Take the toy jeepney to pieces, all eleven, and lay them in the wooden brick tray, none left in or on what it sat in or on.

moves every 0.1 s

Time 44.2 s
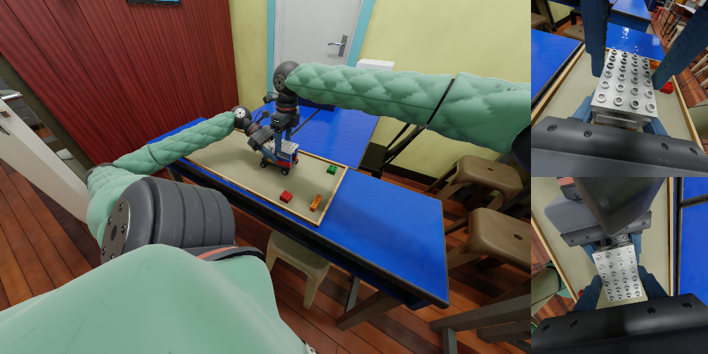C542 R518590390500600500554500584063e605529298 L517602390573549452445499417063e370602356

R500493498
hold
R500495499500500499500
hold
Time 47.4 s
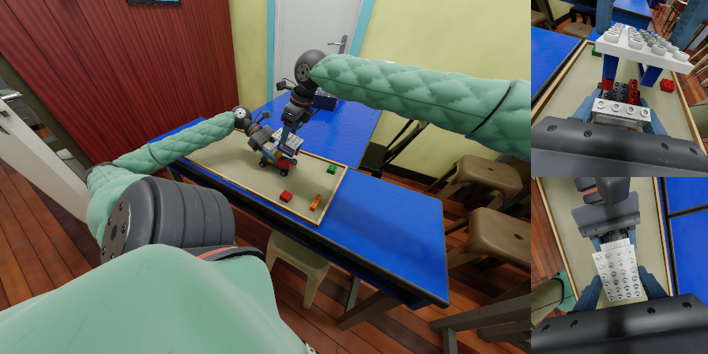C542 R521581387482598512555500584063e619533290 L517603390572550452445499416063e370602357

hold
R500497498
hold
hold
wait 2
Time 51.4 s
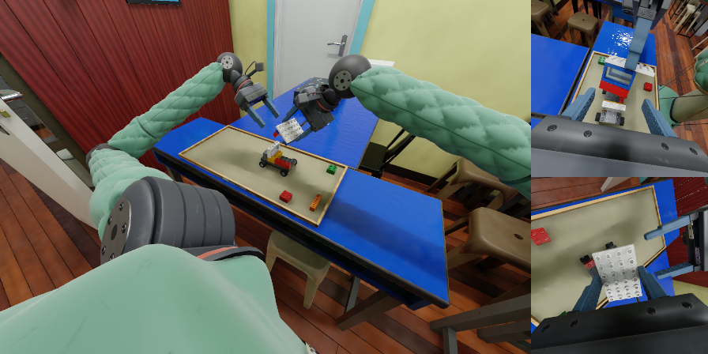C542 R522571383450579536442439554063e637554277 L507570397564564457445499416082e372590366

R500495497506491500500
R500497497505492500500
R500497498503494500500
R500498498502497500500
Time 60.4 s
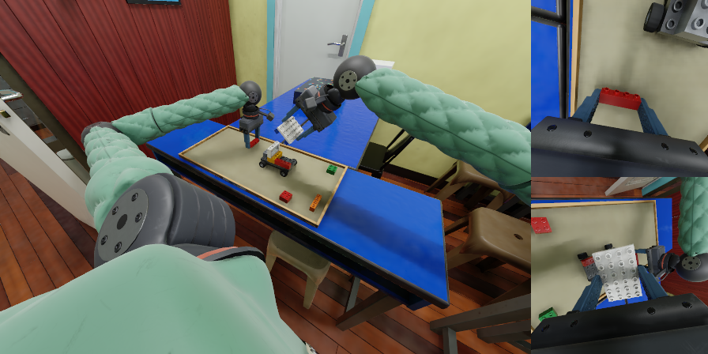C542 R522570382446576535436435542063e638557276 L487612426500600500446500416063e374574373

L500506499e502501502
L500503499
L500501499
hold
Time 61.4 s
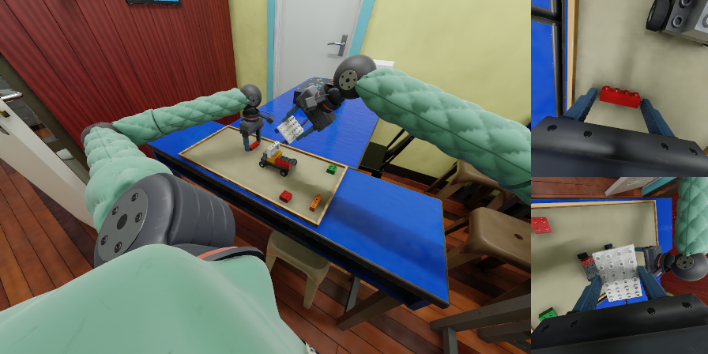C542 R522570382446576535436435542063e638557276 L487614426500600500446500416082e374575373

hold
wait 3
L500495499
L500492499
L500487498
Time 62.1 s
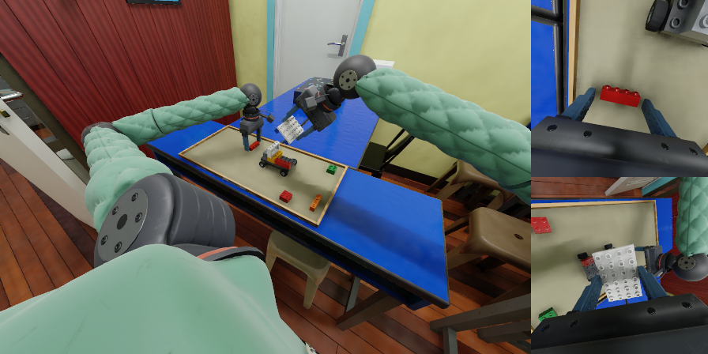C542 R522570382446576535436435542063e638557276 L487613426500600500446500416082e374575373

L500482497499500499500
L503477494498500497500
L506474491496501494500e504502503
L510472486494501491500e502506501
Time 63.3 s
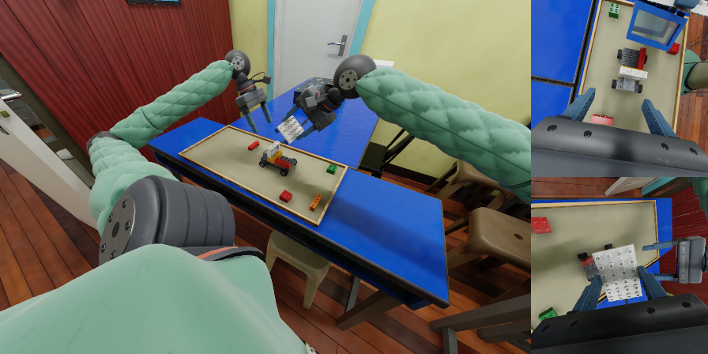C542 R522570382446576535436435542063e638557276 L500580408541587473443502418082e374582371

L515468479491501485500e504506501
L515468479491501486500e503507501
L514469479491501486500e502506500
L513474481492501488500e501505500
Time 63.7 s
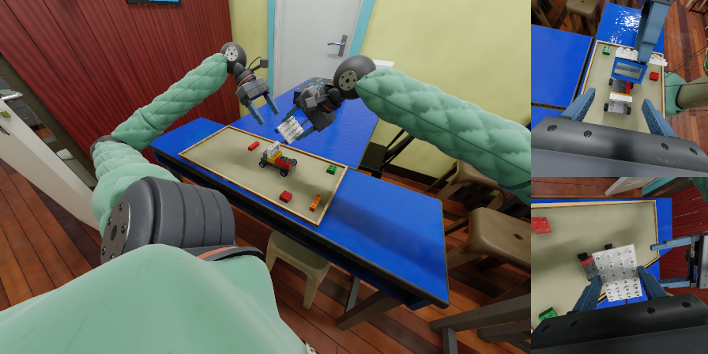C542 R522570382446576535436435542063e638557276 L506569401555575464443503418082e375585371

L512482484494501490500e503505501
L511491487496501494500
L510499489498500497500
L509505492
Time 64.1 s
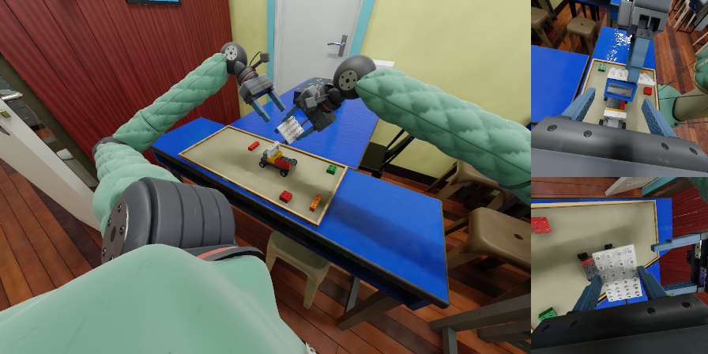C542 R522570382446576535436435542063e638557276 L511564395563565458442503418082e376586371

L507506493500500499500
L505504494
L503502496
hold
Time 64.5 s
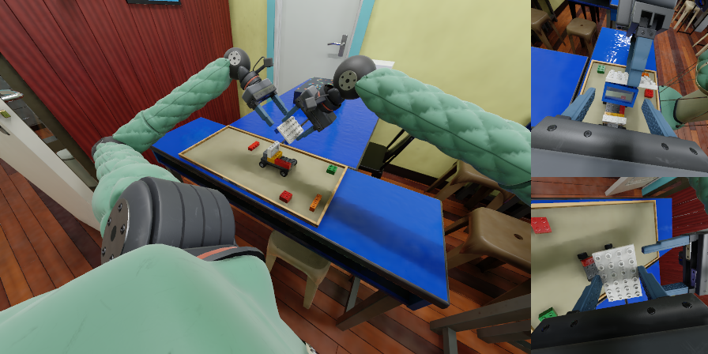C542 R522570382446576535436435542063e638557276 L514566393564564457442503418082e375586371

hold
hold
L501499498
L502500497
L503502496501500501500
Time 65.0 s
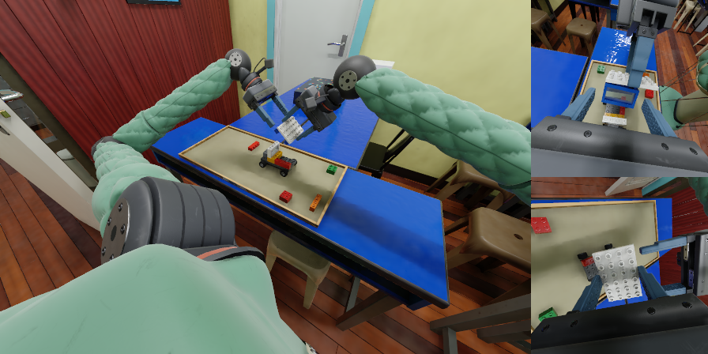C542 R522570382446576535436435542063e638557276 L514567393564564458442503418082e375586371

L503504496
L504505495502501501500
L505506495502501501500e502499503
L506505495502500501500e504499504
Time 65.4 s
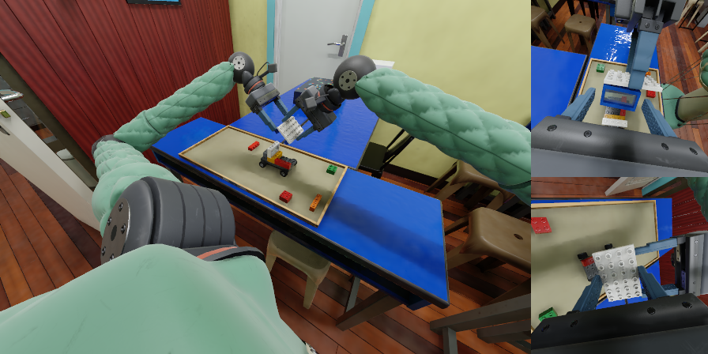C542 R522570382446576535436435542063e638557276 L516570392562566458441504419082e376585372

L505505495502500501500
L503503495
L502502496
hold
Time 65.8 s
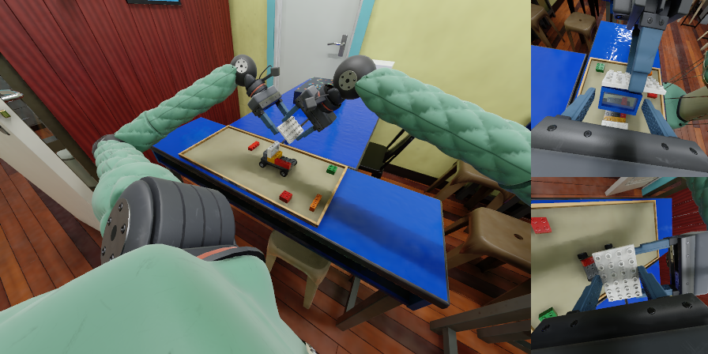C542 R522570382446576535436435542063e638557276 L518572390562567459441505419082e376585372

hold
hold
L500498499500500500493
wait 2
L500498499500500500493
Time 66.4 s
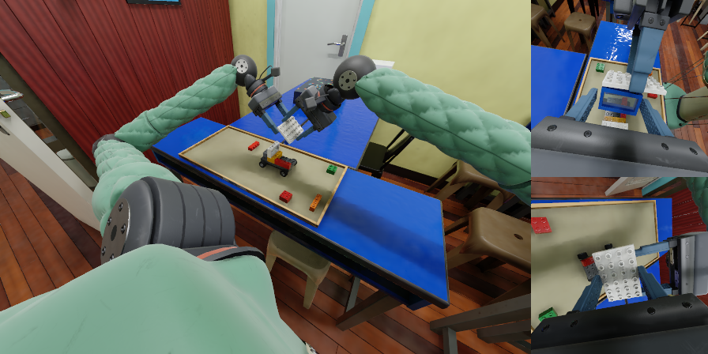C542 R522570382446576535436435542063e638557276 L518572391562567459441505419075e376585372

hold
L500498498500500500493
hold
L499498499501500500493
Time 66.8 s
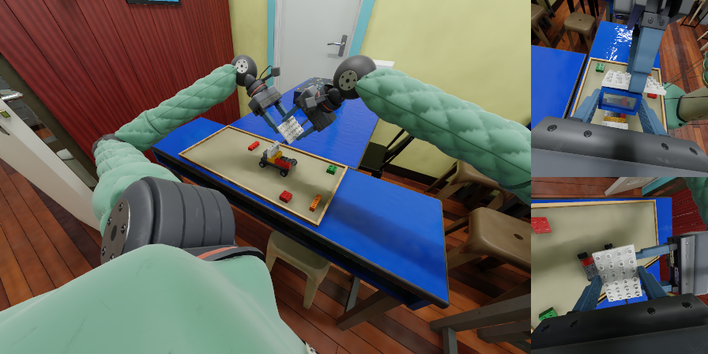C542 R522570382446576535436435542063e638557276 L518572390562567459441505419063e376585372

hold
L500498499500500500493
hold
hold
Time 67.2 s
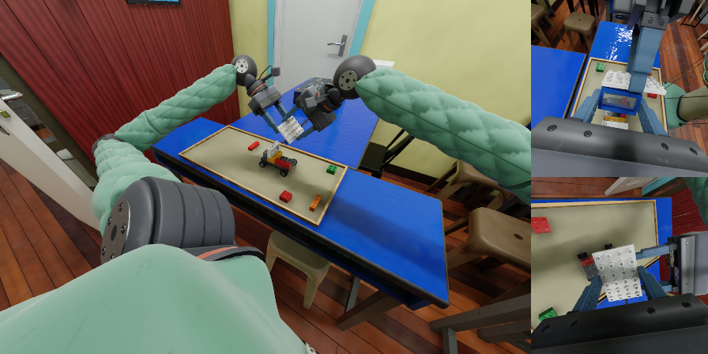C542 R522570382446576535436435542063e638557276 L518572391562567459441505419063e376584372

L499499499
hold
L498500500
L498501500
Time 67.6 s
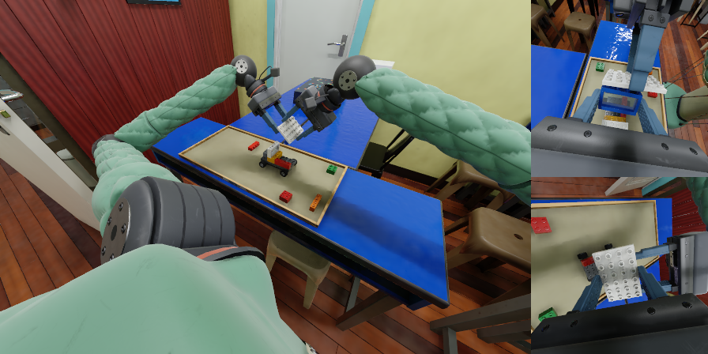C542 R522570382446576535436435542063e638557276 L517572391562567459441505419063e376585372

L498502500
L498502500
L498502501
L497501501
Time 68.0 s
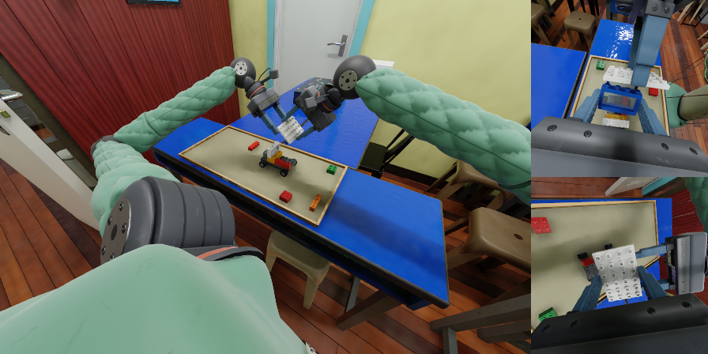C542 R522570382446576535436435542063e638557276 L517574392562567459441505419063e375585371

L497501501
L498501500
L498501499
L499500499
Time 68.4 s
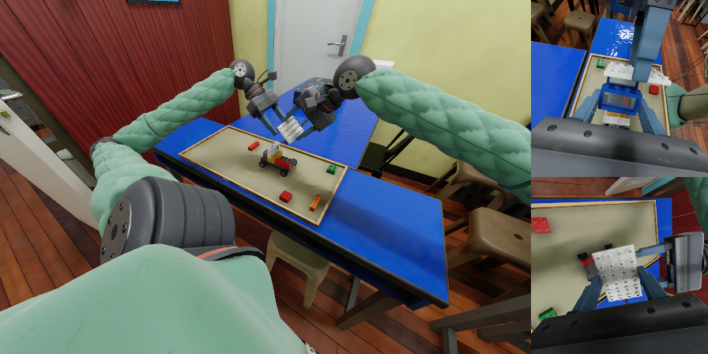C542 R522570382446576535436435542063e638557276 L516575392562567459441505419063e375586370

hold
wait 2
L495500500501500502500
L489502502503499505500e499500499
L480504505505499509500e497503497
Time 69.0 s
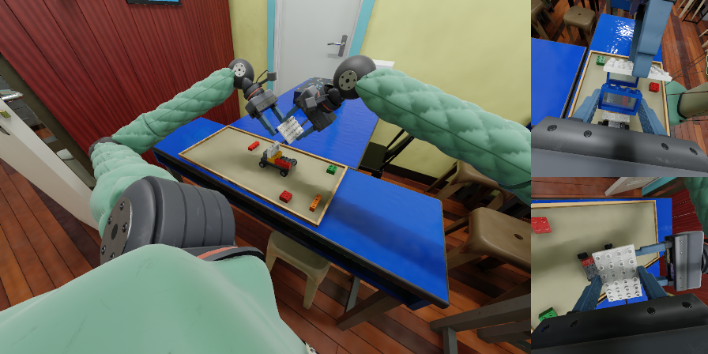C542 R522570382446576535436435542063e638557276 L514576393560570461442504419063e374586370

L473506507506498512500
L468509509507498514500
L466510510508498515500e493496494
L465510511508498516500e494498495
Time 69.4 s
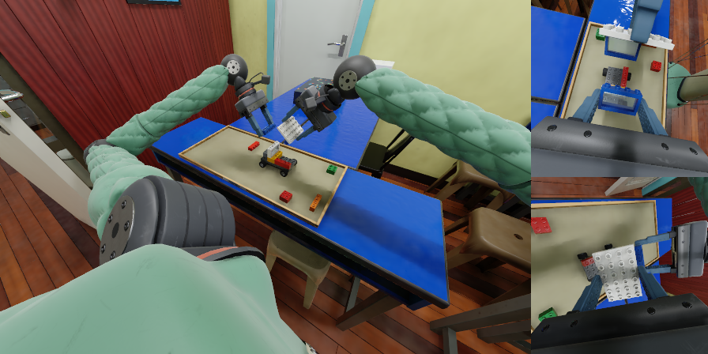C542 R522570382446576535436435542063e638557276 L503579396549581468443502418063e372586367

L464511511508498516500e494498494
L467514509508498515500e491493492
L470519507509499514500e488484490
L473523506509499513500e484482487
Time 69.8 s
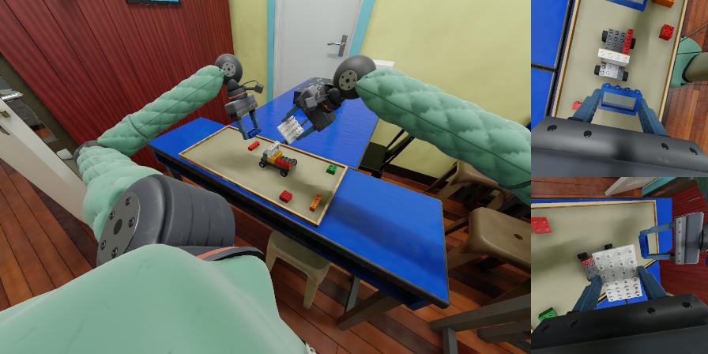C542 R522570382446576535436435542063e638557276 L488586401529594481445499416063e368584362

L475526505508500513500e485480488
L475527505508500512500e487483488
L476526505508500512500
L477525505507500511500e490482491
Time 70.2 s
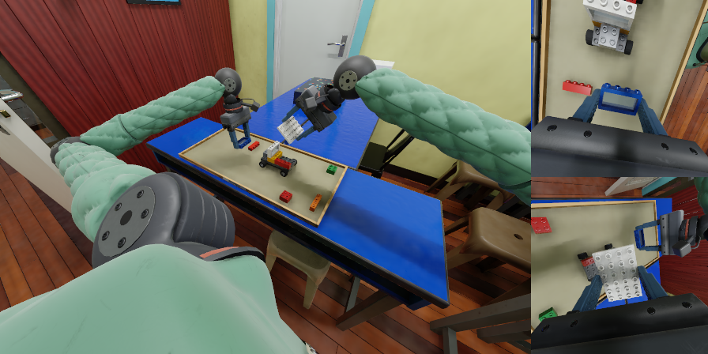C542 R522570382446576535436435542063e638557276 L478598404512599492446499416063e361578357

L480523504507500510500e491481492
L484519503505500507500
L490514502504500505500
L496511501
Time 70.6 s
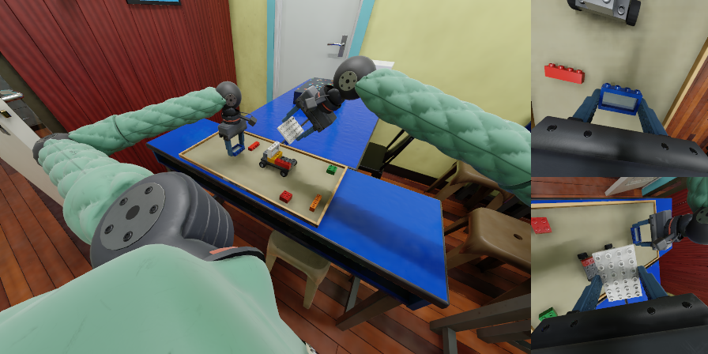C542 R522570382446576535436435542063e638557276 L471607406500600499446499416063e358573353

L499509499
L500507499
L500507498
L500507499
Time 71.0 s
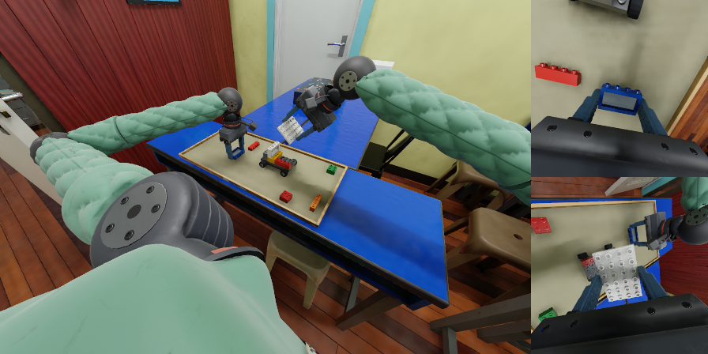C542 R522570382446576535436435542063e638557276 L471611406500600499446499416063e358573353

L500506499
L500504499e501502502
L500502499
hold
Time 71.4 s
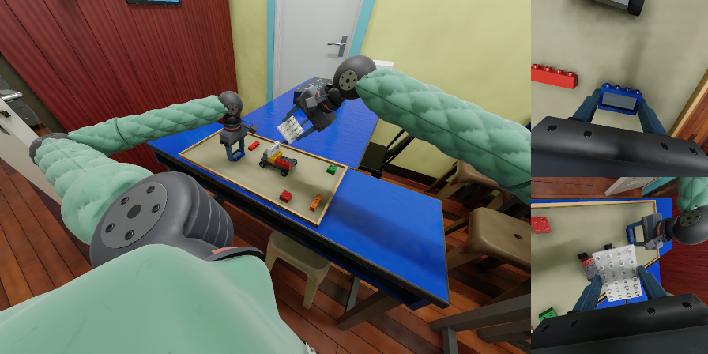C542 R522570382446576535436435542063e638557276 L471614406500600499446499416063e358573352

hold
hold
L500498498500500500519
hold
hold
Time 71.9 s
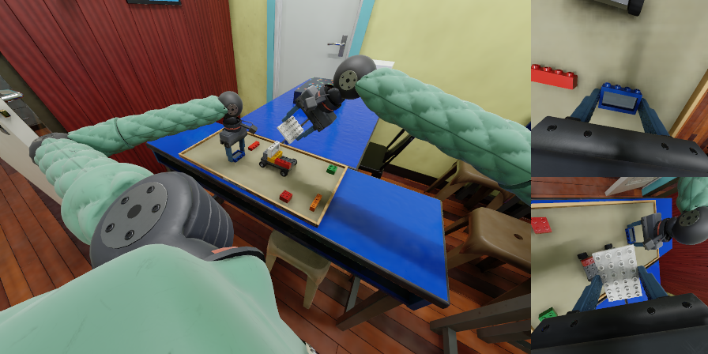C542 R522570382446576535436435542063e638557276 L471614406500600499446499416077e358573352

hold
hold
hold
L500496499
L500492499
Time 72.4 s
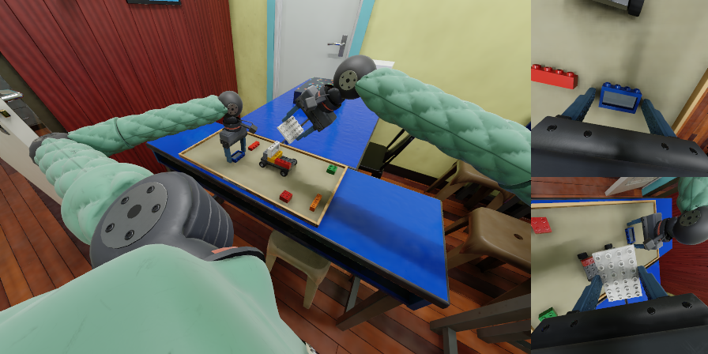C542 R522570382446576535436435542063e638557276 L471613406500600499446499416082e358573352

L500486499
L501481499499500499500
L506476497498500496500e506502507
L513474496496500493500e507505509
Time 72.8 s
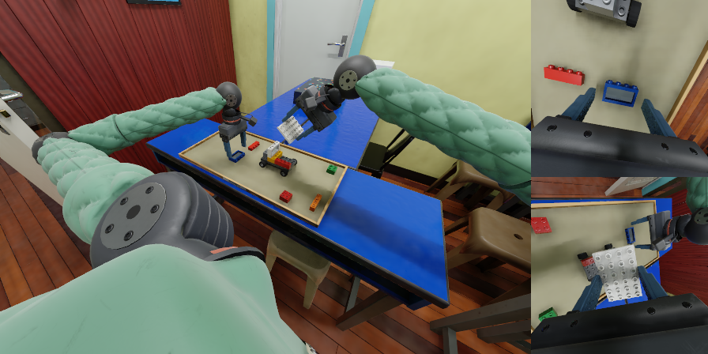C542 R522570382446576535436435542063e638557276 L473606405503600497446500416082e358573353

L520473494493500490500e509505512
L525473492491500488500e509504513
L528471491491500486500e508503512
L528471491491500485500e508503511
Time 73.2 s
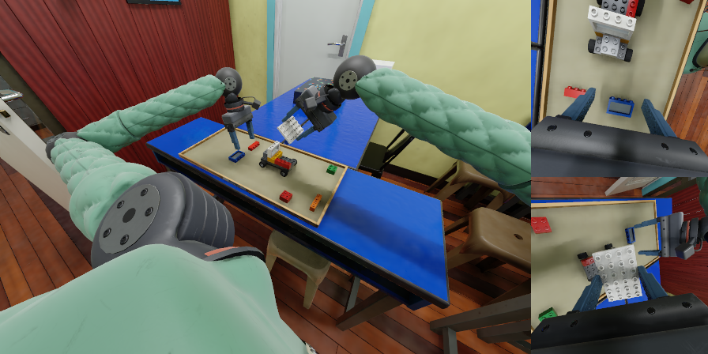C542 R522570382446576535436435542063e638557276 L483595403521597486445499416082e361575358

L528471491490500485500e508504511
L528470490490500485500e510503512
L528470490490500485500e510503512
L528471491490500485500
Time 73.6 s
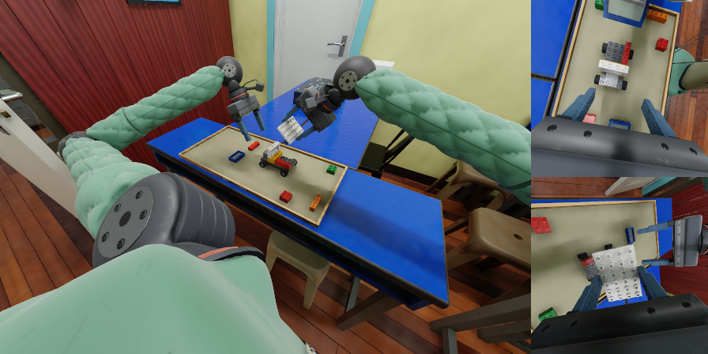C542 R522570382446576535436435542063e638557276 L495583399541587472445499416082e365577362

L528470491490500485500
L528469491490500485500
L527471491491500485500e509502510
L526473491491500486500
